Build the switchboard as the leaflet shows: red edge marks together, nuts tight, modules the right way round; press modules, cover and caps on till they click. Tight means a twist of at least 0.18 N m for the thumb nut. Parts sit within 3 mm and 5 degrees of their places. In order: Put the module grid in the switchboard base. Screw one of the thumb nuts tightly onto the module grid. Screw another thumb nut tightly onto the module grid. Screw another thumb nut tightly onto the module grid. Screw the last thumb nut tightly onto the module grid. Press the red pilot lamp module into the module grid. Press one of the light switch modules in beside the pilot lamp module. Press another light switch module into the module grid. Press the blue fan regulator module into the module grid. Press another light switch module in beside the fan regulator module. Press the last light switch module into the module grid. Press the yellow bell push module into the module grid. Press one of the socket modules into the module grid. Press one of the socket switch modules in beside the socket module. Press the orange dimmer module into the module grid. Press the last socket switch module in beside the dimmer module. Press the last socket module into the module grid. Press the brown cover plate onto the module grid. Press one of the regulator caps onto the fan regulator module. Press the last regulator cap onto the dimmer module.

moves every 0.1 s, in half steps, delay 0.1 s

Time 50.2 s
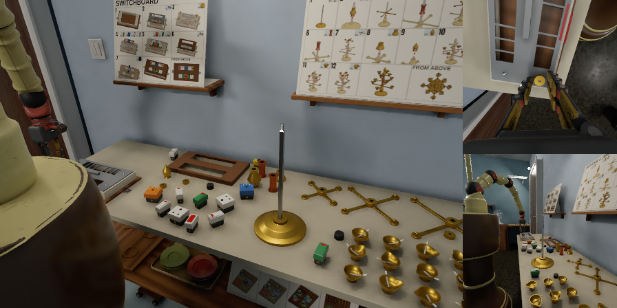C527 R328634504501600500498500400034e354480446

R500496498500374502500
R501496496500374502500
R503496496502374500500
R503496496502374500500
R500496498500376500500
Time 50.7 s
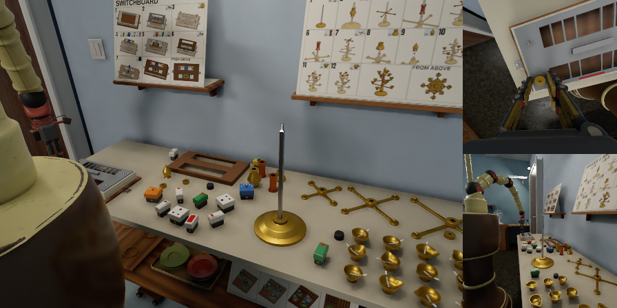C527 R328634504500600500583500445034e354480446

R500496498500384500481
R500496498500426500500
R503496496500470500500
hold
hold
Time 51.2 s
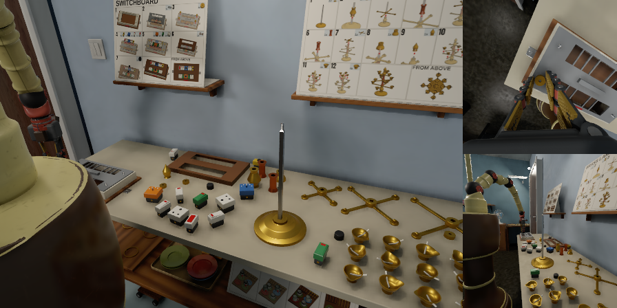C527 R328634504500600500600500508025e354480446

hold
hold
hold
R500496498500508500500
R500496498500548500500
